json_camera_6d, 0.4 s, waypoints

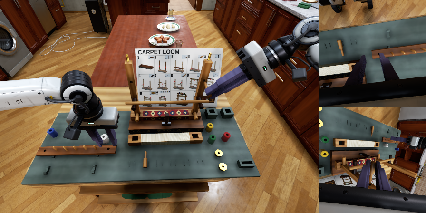R 168 -45 484, -71 48 52, -71 -45 -55, 15. L -188 128 534, 0 66 75, -100 3 -3, 40. Base. Head 0 49. Camera 612, 0 -66 -75
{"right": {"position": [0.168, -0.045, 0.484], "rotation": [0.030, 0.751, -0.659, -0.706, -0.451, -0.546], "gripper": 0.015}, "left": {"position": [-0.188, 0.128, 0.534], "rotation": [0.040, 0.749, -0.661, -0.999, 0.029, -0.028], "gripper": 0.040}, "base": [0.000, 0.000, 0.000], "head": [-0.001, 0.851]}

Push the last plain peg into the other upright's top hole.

{"right": {"position": [0.166, -0.053, 0.492], "rotation": [0.039, 0.745, -0.666, -0.706, -0.451, -0.546], "gripper": 0.007}, "left": {"position": [-0.146, 0.148, 0.534], "rotation": [0.040, 0.749, -0.661, -0.999, 0.029, -0.028], "gripper": 0.040}, "base": [0.000, 0.000, 0.000], "head": [-0.001, 0.850]}
